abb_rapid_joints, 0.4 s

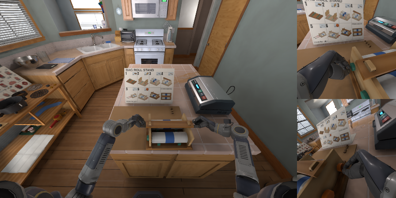R joints 73 30 -50 75 89 -78 -8, 492 -277 976, -1 88 -47, 100 1 0, 0, tips 15 40 124, 17 51 126, 6 44 68, -10 41 60, -21 40 54. L joints 40 16 -58 106 28 -65 37, 487 27 977, 1 -62 -79, -100 -2 0, 0, tips 15 -42 124, 21 -52 125, 5 -50 125, -12 -51 122, -28 -53 110. Torso joints 664. Base. Head 0 41. Camera 117 -1 1533, 75 0 -66, 0 -100 0
T_ROB_R: MoveAbsJ [72.7,30.1,-49.8,74.6,88.9,-78.4,-7.8], vmax, fine, tool0;
T_ROB_R: g_MoveTo 0.0;
T_ROB_R: Set_thumb [14.8,39.9,124.4];
T_ROB_R: Set_index [17.1,51.1,125.6];
T_ROB_R: Set_middle [6.4,43.5,67.8];
T_ROB_R: Set_ring [-9.8,41.1,60.2];
T_ROB_R: Set_little [-21.1,40.1,54.5];
T_ROB_L: MoveAbsJ [40.5,15.9,-57.6,105.9,28.2,-64.7,36.5], vmax, fine, tool0;
T_ROB_L: g_MoveTo 0.0;
T_ROB_L: Set_thumb [15.1,-42.1,123.8];
T_ROB_L: Set_index [21.5,-52.3,125.0];
T_ROB_L: Set_middle [4.6,-49.9,124.9];
T_ROB_L: Set_ring [-12.4,-50.8,121.8];
T_ROB_L: Set_little [-27.8,-53.2,109.6];
Set_torso [664.3];
Set_base [0.0,0.0,0.0];
Set_head [0.1,41.3];

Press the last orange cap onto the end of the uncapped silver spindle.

T_ROB_R: MoveAbsJ [72.7,28.4,-50.2,76.6,87.6,-77.6,-6.8], vmax, fine, tool0;
T_ROB_R: g_MoveTo 0.1;
T_ROB_R: Set_thumb [15.3,44.2,122.8];
T_ROB_R: Set_index [17.9,47.5,124.5];
T_ROB_R: Set_middle [6.4,43.5,67.5];
T_ROB_R: Set_ring [-9.9,41.6,60.2];
T_ROB_R: Set_little [-20.7,40.1,54.4];
T_ROB_L: MoveAbsJ [38.0,16.7,-57.8,105.3,26.8,-63.7,39.1], vmax, fine, tool0;
T_ROB_L: Set_thumb [15.7,-44.7,123.1];
T_ROB_L: Set_index [21.2,-49.9,124.1];
T_ROB_L: Set_middle [4.2,-48.3,124.2];
T_ROB_L: Set_ring [-12.4,-51.6,121.7];
Set_head [0.0,41.3];
